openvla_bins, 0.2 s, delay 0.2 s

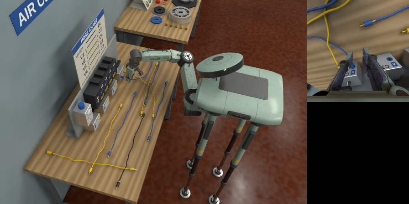R -168 -170 2000, -22 53 82, -55 62 -55, 27. Base. Camera 1528, 4 -64 -76

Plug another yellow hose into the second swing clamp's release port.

124 142 117 126 145 151 57 128 128 128
